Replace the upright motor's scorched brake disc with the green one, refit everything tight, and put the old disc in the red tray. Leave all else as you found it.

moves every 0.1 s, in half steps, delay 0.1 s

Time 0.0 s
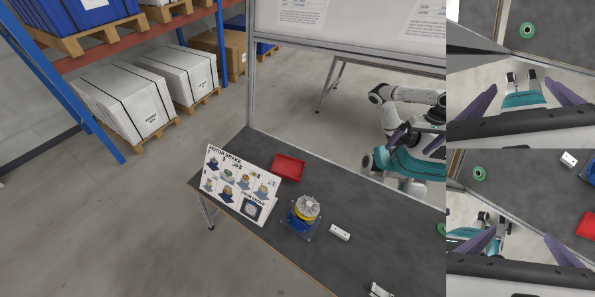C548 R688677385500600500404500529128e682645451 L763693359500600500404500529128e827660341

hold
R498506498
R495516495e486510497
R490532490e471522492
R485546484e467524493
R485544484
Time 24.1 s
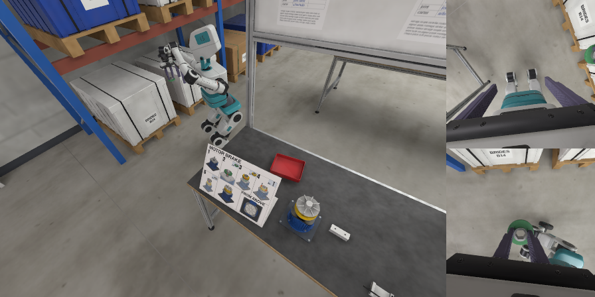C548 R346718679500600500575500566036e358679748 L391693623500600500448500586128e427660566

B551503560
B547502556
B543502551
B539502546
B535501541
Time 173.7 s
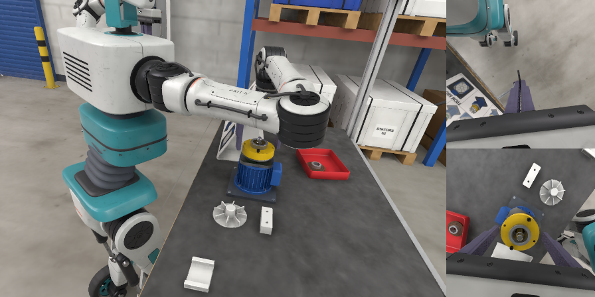C529 R536594431500600500402500480116e539543358 L427555534500600500420500560004e363521553

R530432479
R530452479
R522470485
R510486492
hold
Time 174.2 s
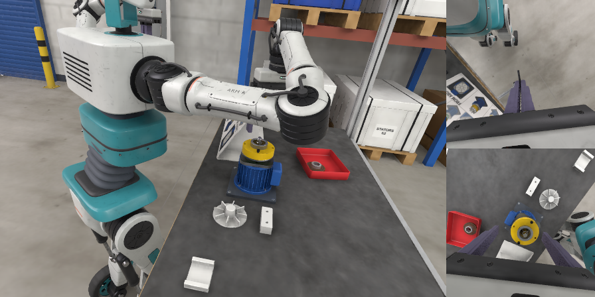C529 R543580427500600500402500480116e539541357 L427555534500600500420500560004e363521553

hold
hold
B500500495
B500500487
R501500499 B500500478
B500500469
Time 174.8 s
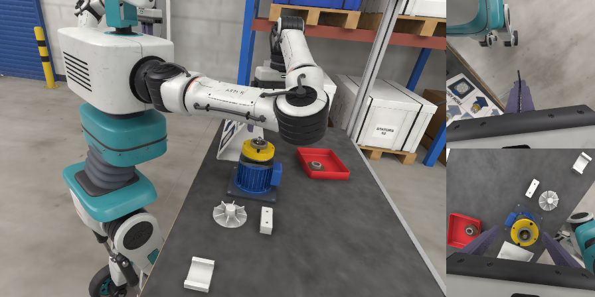C529 R542580425500600500402500482116e537541355 L429555534500600500421500561004e365521554

R501500499 L501500499 B500500460
B500500452
B500500446
B500500439
R500500497 L501500501 B500500433
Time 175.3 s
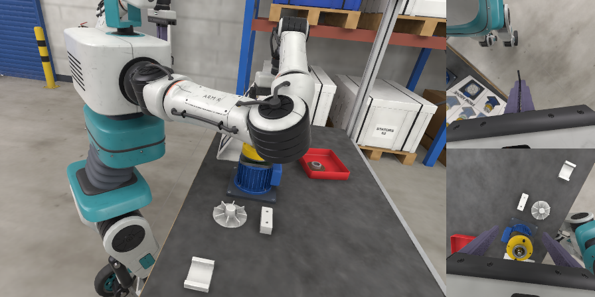C529 R539580402500600500400500500116e518541333 L448555531500600500433500575004e392521563

R500500497500502500500 B500500429
L501498499 B500500426
B500500422
B500500420
B500500420
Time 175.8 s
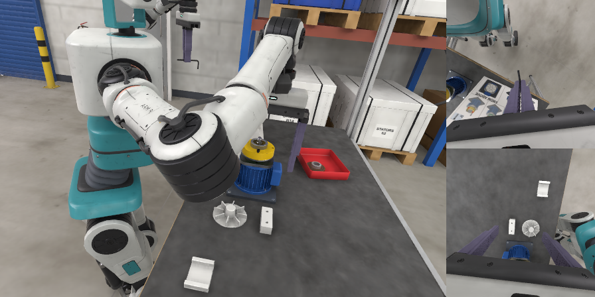C529 R525580370500600500404500529116e485542309 L474555519500600500457500590004e431520567

B500500421
B500500423
B500500425
B500500428
B500500433
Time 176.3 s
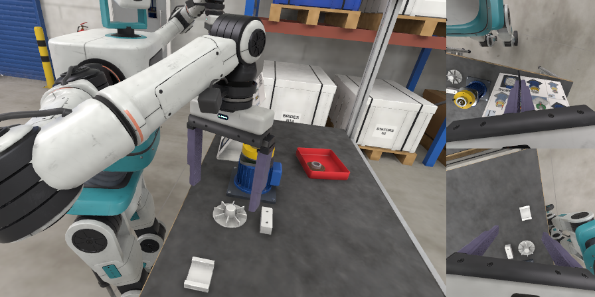C529 R502580343500600500417500556116e446542296 L498555500499600500486500599004e469520558

B500500439
B500500445
B500500452
R501500501 L499500501 B500500460
B500500469
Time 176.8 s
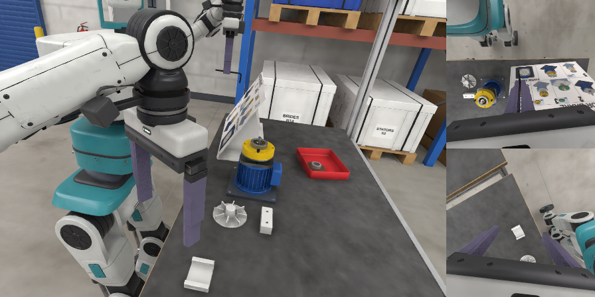C529 R481580328500600500431500573116e418542294 L510555482500600500507500600004e494520546

B500500478
B500500486
R501500501 L500500503
R501500501500498500500
hold
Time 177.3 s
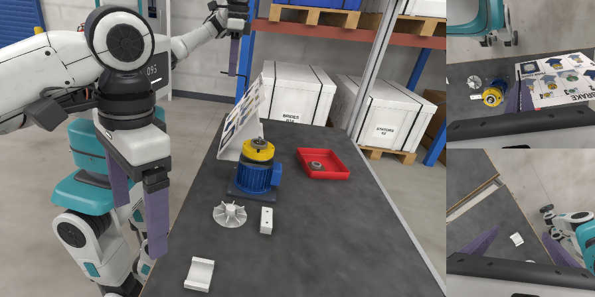C529 R474580325500600500436500576116e412541295 L513555477500600500513500599004e498521543

hold
hold
L503506484500484500500
L507514466500466500500
L515526441500448500500
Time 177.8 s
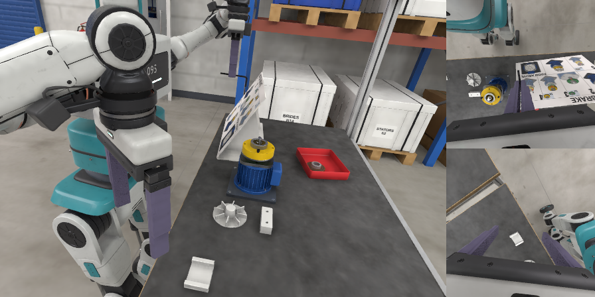C529 R475580325500600500435500576116e412541295 L513556474500600500501500600004e500519541

L524536419500434500500
L533544403500426500500
L541552394499424499500e543470420
L545556393499424499500
L549554398497426497500
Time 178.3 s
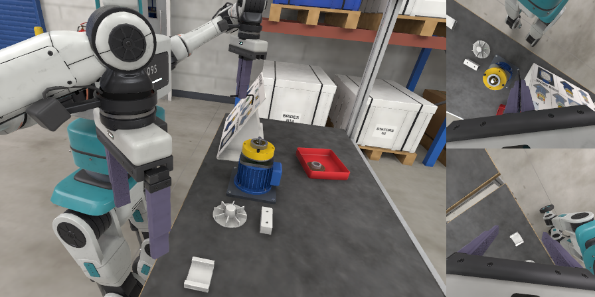C529 R475580325500600500435500576116e412542295 L523569448499600501437498578004e512512521

L550548408498426496500
L550540424500426497500
L541528445499434499500
L531518466497448497500
L518508484497470497500
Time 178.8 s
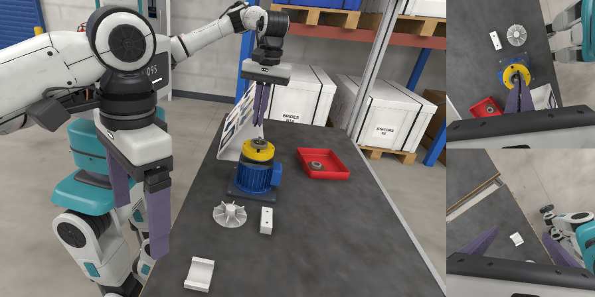C529 R475580325500600500435500576116e412542295 L534579430500600500403500525004e518511503

hold
hold
hold
L503510497500498500500
L504524496501496501500
